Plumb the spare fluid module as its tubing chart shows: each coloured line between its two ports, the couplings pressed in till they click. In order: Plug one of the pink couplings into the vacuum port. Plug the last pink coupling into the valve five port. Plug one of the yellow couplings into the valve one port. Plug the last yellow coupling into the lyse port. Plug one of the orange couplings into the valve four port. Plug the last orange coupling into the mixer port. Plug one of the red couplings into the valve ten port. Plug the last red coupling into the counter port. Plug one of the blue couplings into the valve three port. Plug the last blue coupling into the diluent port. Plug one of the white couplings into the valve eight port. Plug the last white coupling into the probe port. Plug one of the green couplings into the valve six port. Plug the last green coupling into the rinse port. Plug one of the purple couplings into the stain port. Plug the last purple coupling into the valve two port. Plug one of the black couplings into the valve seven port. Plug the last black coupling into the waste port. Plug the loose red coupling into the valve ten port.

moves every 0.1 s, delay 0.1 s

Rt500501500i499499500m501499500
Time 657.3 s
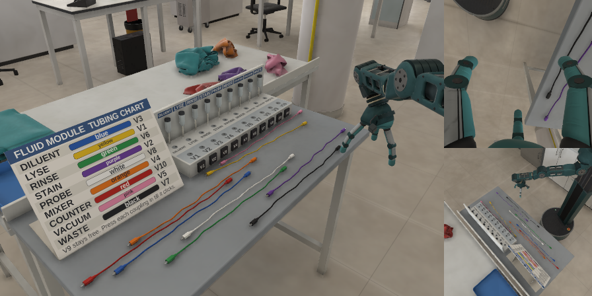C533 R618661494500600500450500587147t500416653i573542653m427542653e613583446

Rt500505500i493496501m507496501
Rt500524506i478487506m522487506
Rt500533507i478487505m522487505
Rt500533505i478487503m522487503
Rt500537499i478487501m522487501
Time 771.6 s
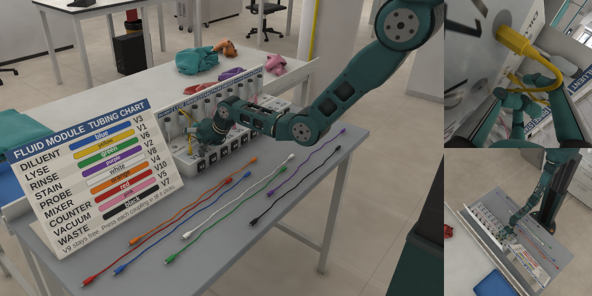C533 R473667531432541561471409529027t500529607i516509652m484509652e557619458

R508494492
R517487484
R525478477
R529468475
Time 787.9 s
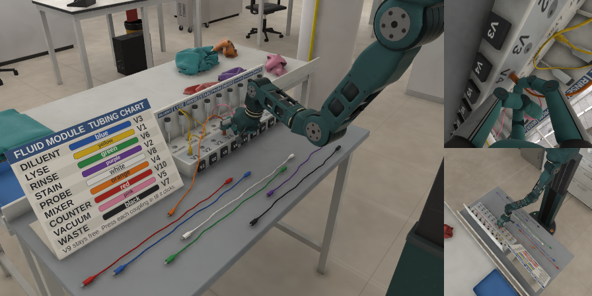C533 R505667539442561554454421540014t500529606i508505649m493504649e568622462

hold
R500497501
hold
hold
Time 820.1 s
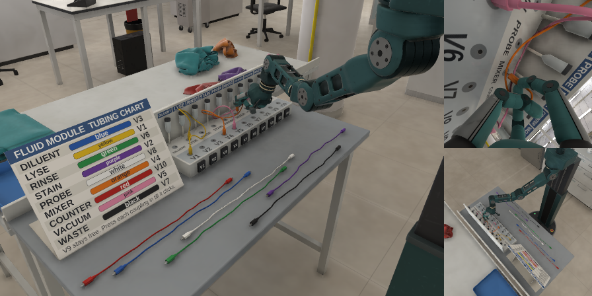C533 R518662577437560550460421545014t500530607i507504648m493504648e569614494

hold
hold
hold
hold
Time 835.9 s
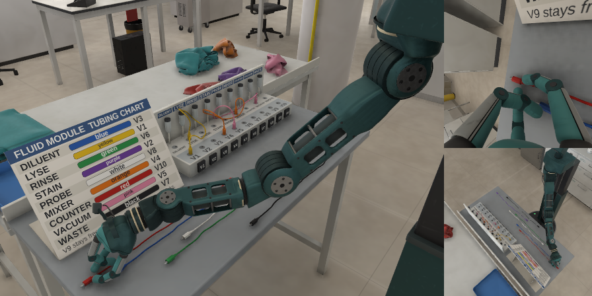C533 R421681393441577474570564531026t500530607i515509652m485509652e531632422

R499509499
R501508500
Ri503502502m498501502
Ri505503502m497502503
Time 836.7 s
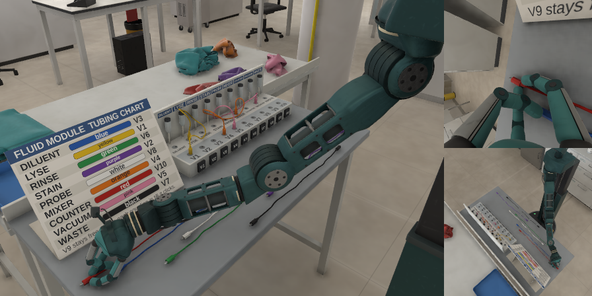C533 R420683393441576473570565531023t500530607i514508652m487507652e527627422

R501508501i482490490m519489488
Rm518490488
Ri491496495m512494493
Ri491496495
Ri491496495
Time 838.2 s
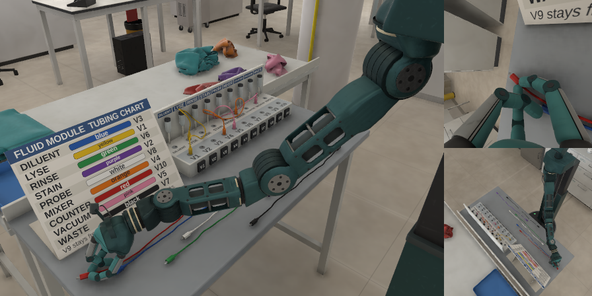C533 R420679393442577474570564531016t500530606i510506650m492504649e531631422

R501490502t500500501
hold
hold
hold
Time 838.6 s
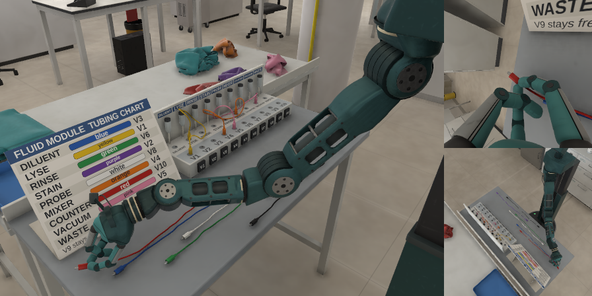C533 R421673394442577474570564531014t500530607i509505650m493504649e532633423

hold
R505495511503498500500
R509490524506497500500
R513486537509496500500
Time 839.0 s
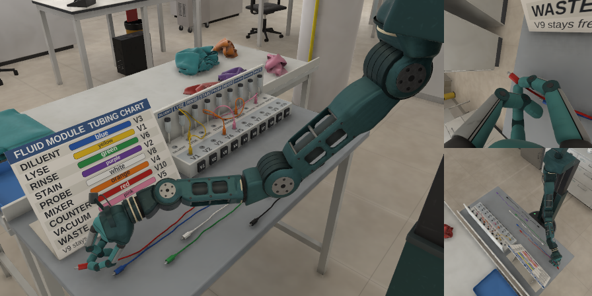C533 R422673395442577474570564533015t500530607i509505650m493504649e533633424

R516483545512495500500
R518482548513494499500
R519482548513495499500
R520482547513496498500
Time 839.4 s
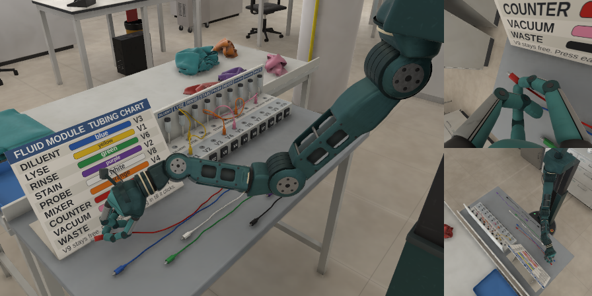C533 R428666413443581483567557547015t500530607i509505649m493504649e538638431

R521481547513496498500
R521481547513495498500
R521482546514495498500
R522482546514496498500
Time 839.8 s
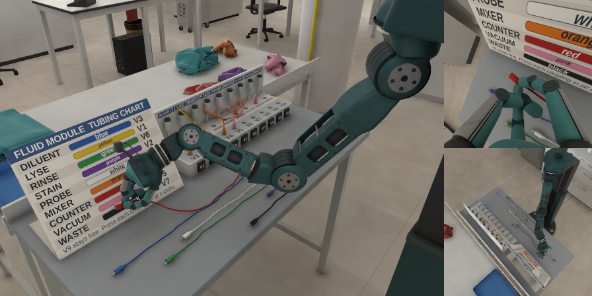C533 R437658433446584495565546561014t500530607i508505649m493504649e542640438

R523482546514496498500
R523482546514496498500
R522483546514496498500
R523483546514496498500
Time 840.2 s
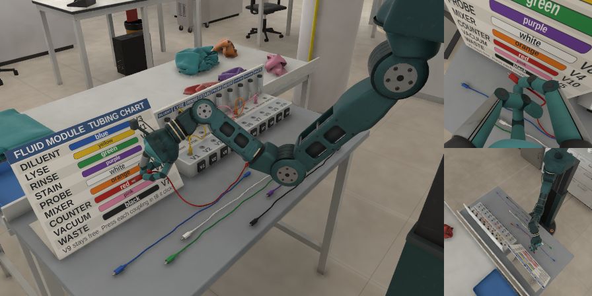C533 R447651453447585509562531572014t500530607i508505649m493504649e543640444

R523484546514496498500
R523485546514497498500
R524486546514497498500
R524487547514496498500
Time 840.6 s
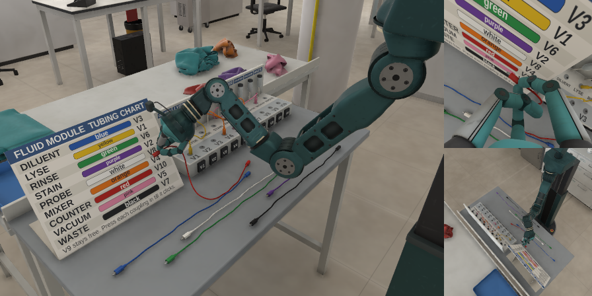C533 R457644473448582523558514580014t500530607i508505649m493504649e545640452

R524489547514496497500
R525490547514497497500
R525492547514497497500
R525494547515496497500
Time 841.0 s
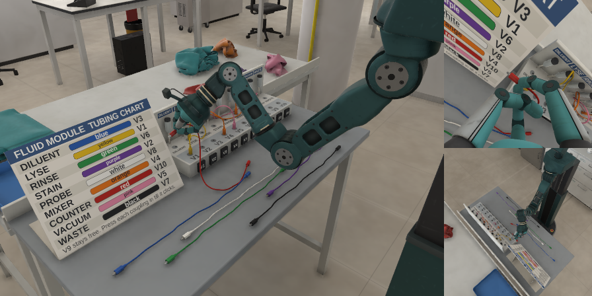C533 R468639493449578537554495584014t500530607i508505649m493504649e547638460

R526496547515496497500
R527498546515497497500
R526499544514497497500
R516499528508498498500
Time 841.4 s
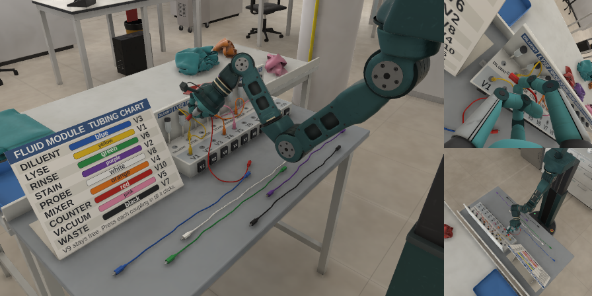C533 R479637513449570550548475584014t500530607i508505649m493504649e552638467

R506499510503499499500
R500500500
hold
hold
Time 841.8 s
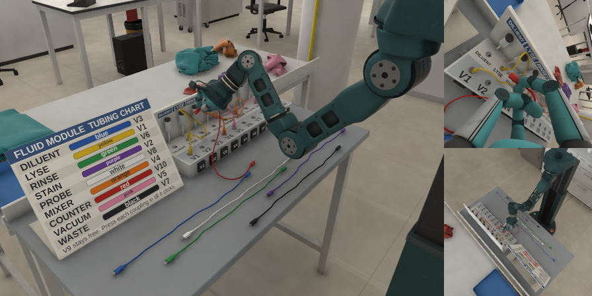C533 R483637521449567554546468583014t500530607i508505649m493504649e554637469

hold
R512500519506499499500
R524500538512497497500
R530501547514495496500
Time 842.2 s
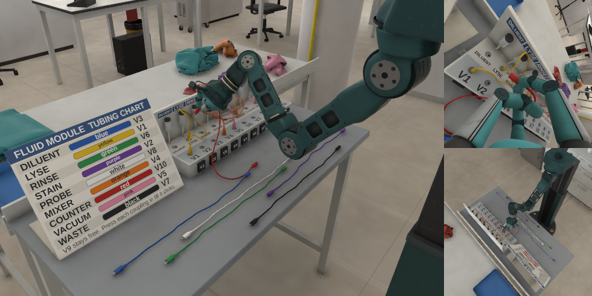C533 R484637523449566556545465582014t500530607i508505649m493504649e554637470

R531501546514495496500
R532501545514495495500
R533501543514495494500
R534500541513495494500
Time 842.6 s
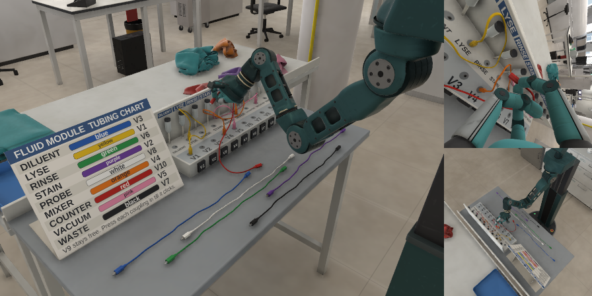C533 R498637543449556565537446576014t500530607i508505649m493504649e561637476

R536500540513494493500
R538500539513494492500
R540500538512494491500
R541499537511493491500
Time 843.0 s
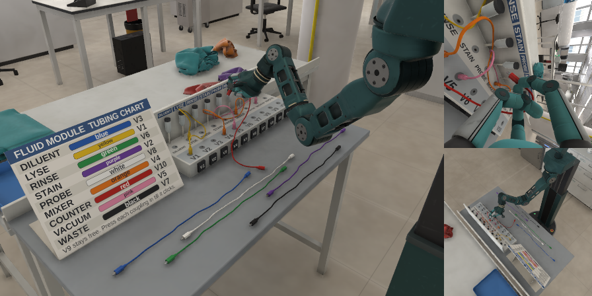C533 R513637560448549570524430567014t500530607i508505649m493504649e568635482

R542499535511493491500
R543500534511493490500
R544501532510493489500
R544502531510493489500
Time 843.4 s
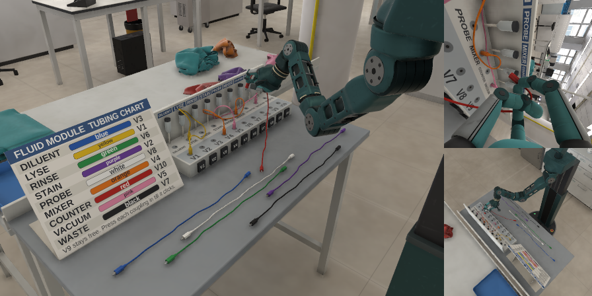C533 R531637576447544572507417556014t500530607i508505649m493504649e576631489

R545503530510493489500
R546504529509493488500
R545507528509493488500
R540513525509494490500
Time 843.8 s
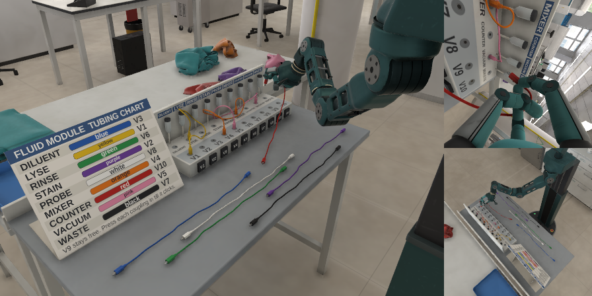C533 R550638589446543572487411544014t500530607i508505649m493504649e585626495

R533521521507495491500
R519533514504497494500
R507541509502499497500
R499539505
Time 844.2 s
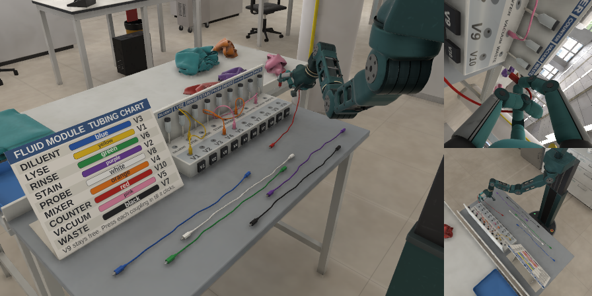C533 R564647598445543572473410533014t500530607i508505649m493504649e591623498

R498529503
R498518502
R499512501
R499505501
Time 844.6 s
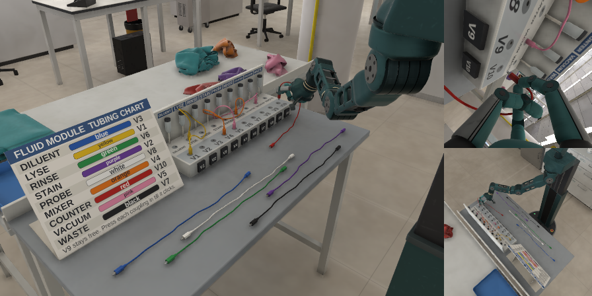C533 R564660599445543572472410533014t500530607i508505649m493504649e591624498

hold
hold
R500500500
hold
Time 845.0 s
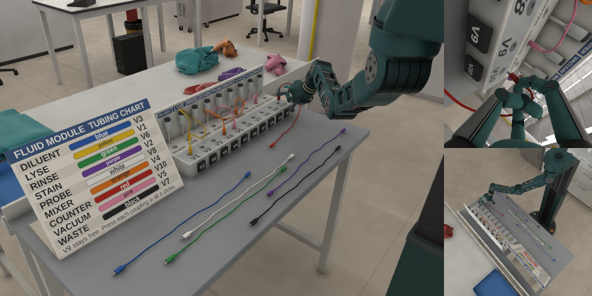C533 R564662600445543572473410533014t500530607i508505649m493504649e590623498

R500503503500500499500
R499506505499500498500
R498507506
R499506506
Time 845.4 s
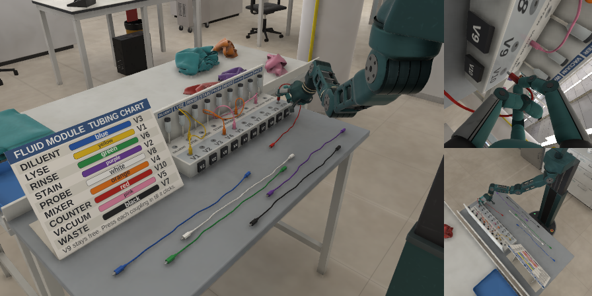C533 R563663601446544572471410533014t500530607i508505649m493504649e590622499

R499505506
R500505504
R500504502
R500505499
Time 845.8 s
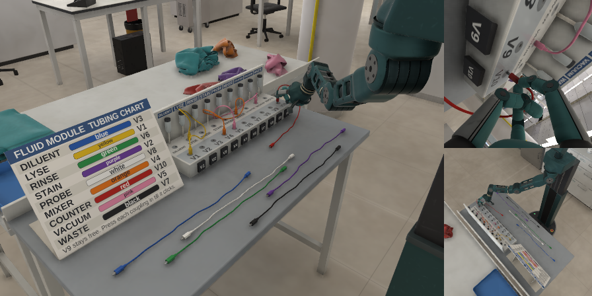C533 R563665603446544572471410533014t500530607i508505649m493504649e590618502

hold
hold
hold
R501506499
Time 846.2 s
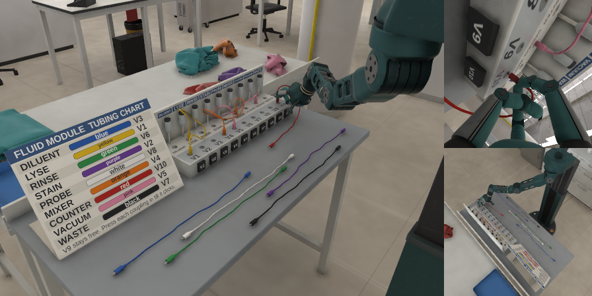C533 R563666603446544572471410533014t500530607i508505649m494504649e590618502

R501509499
R501511498
R501513498
R501513498t500499499
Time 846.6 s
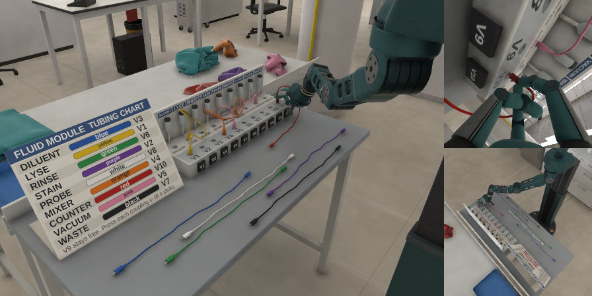C533 R563667603446543572471410532015t500530607i509505650m493504649e590617502

Rt500499498i491495495
R499506499
R499503500
hold
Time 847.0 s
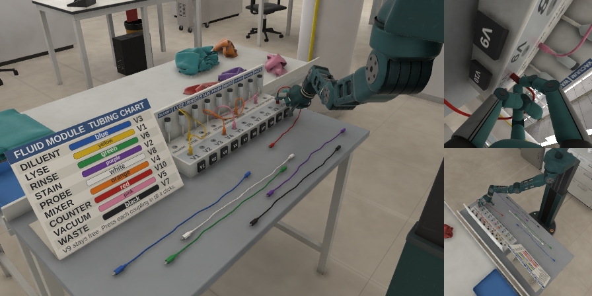C533 R563668603446543572471410532015t500529605i510506650m494504649e590618502

R499503500
hold
hold
R499500500
R499497500
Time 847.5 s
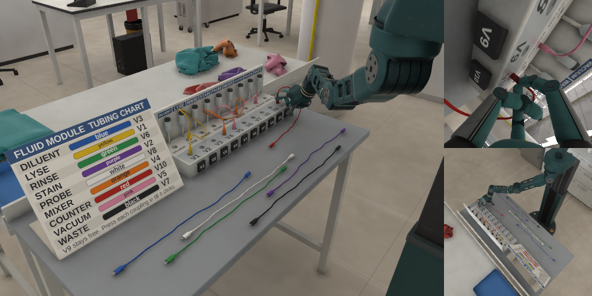C533 R563668603446544572471410533015t500529605i510506650m494504649e590618502

hold
hold
R499498500
hold
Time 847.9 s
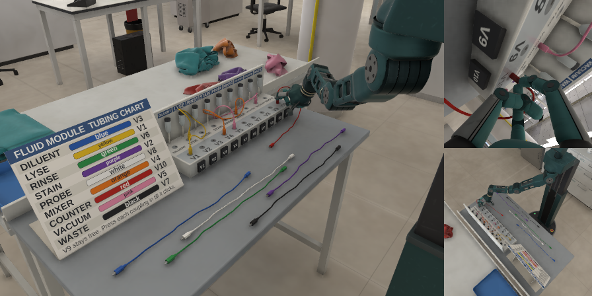C533 R563668603446544572471410534014t500529605i509505650m494504649e590618502

Ri507504500m492504501
Rt500500501i509505499m491505499
Ri509505499m491505499
Rt500501501i508505500m490506501
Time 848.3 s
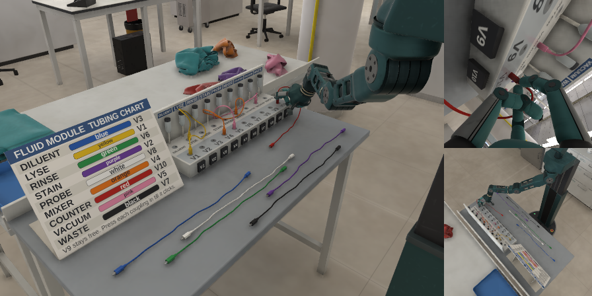C533 R563667603446544572471410533020t500529605i512507649m490506648e590618502

Ri501501502m496502503
Rt500500501i499499503m499500504
Rt500500499i497498503
hold
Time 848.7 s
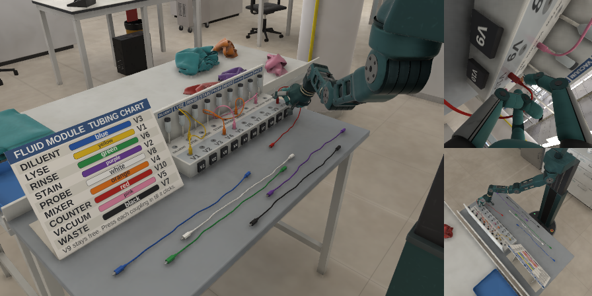C533 R563667603446544572471410533030t500530606i518511651m482510651e590618502

hold
hold
R506494492
R514487482t500500501
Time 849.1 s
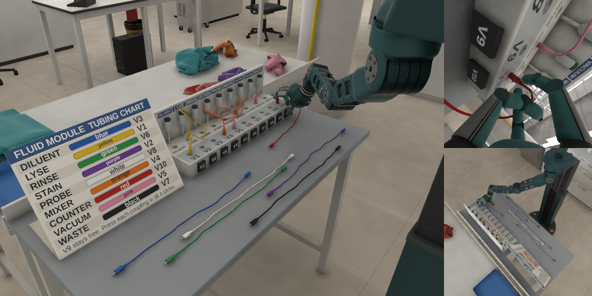C533 R563667603446544572471410533027t500530605i516509652m484509652e590618502

R520478473
R522468470t500500501
R519458474
R513452482500500501500
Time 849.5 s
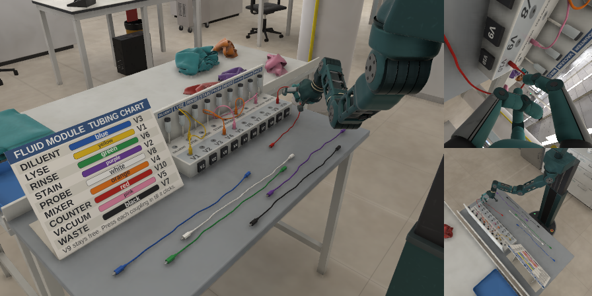C533 R572656592447544572471410534027t500530606i516509652m484509652e593629493

R504453493498501503500
R496458500496504505500
R490473505493507507500
R487488506490509510500
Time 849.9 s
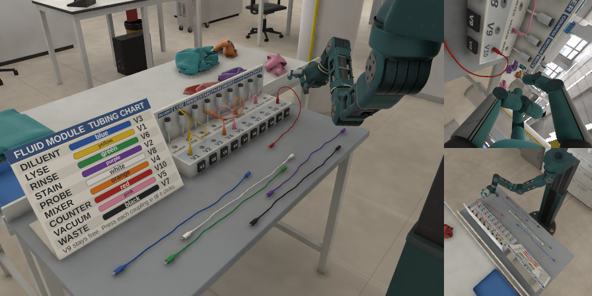C533 R573638589448545573477411538027t500530606i516509652m484509652e595627494

R486496506489510511500
R485498506489511511500
R485499505489511511500
R486500504489511511500
